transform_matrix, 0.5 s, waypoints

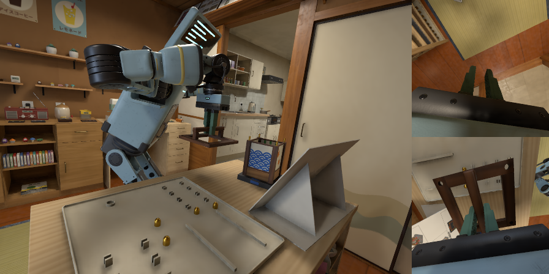R 302 -463 258, -1 0 -100, -69 72 0, 15. L 380 433 239, 0 0 -100, -1 100 0, 20. Base. Camera 265 -1092 360, 4 98 -19, 100 -2 9
right matrix: -0.722 -0.692 -0.008 0.302 -0.692 0.722 -0.004 -0.463 0.008 0.002 -1.000 0.258; gripper: 0.015
left matrix: -1.000 -0.008 -0.001 0.380 -0.008 1.000 0.003 0.433 0.001 0.004 -1.000 0.239; gripper: 0.020
base: 0.000 0.000 0.000

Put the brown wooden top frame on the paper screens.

right matrix: -0.667 -0.745 -0.010 0.447 -0.745 0.667 -0.001 -0.351 0.007 0.006 -1.000 0.284; gripper: 0.000
left matrix: -1.000 -0.008 0.000 0.380 -0.008 1.000 0.003 0.434 0.000 0.003 -1.000 0.239
